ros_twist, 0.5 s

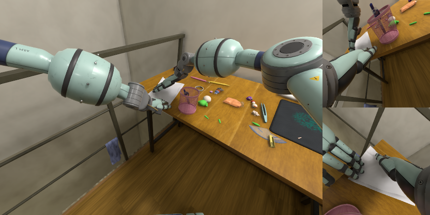R 687 -72 743, -12 -8 -99, 61 78 -14, 30, tips 55 104 74, 26 143 97, 5 156 99, -18 145 98. L 547 0 724, 4 -2 -100, -89 45 -4, 30, tips 55 -104 74, 27 -144 97, 5 -153 102, -18 -145 97. Camera 129 -4 1124, 78 -3 -62, -4 -100 0

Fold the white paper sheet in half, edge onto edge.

right_twist: {linear: {x: 0.005, y: -0.001, z: 0.066}, angular: {x: 0.01, y: 0.01, z: -0.05}}
right_gripper: {position: 0.024}
right_thumb: {thumb_x: 0.000, thumb_y: 0.000, thumb_z: 0.000}
right_index: {index_x: 0.001, index_y: 0.003, index_z: -0.002}
right_middle: {middle_x: 0.001, middle_y: -0.003, middle_z: 0.003}
right_ring: {ring_x: 0.002, ring_y: 0.000, ring_z: -0.002}
left_twist: {linear: {x: 0.000, y: 0.000, z: 0.000}, angular: {x: 0.00, y: 0.00, z: 0.00}}
left_gripper: {position: 0.014}
left_thumb: {thumb_x: 0.000, thumb_y: 0.000, thumb_z: 0.000}
left_index: {index_x: 0.000, index_y: 0.000, index_z: 0.000}
left_middle: {middle_x: -0.001, middle_y: 0.003, middle_z: 0.002}
left_ring: {ring_x: 0.000, ring_y: 0.000, ring_z: 0.000}
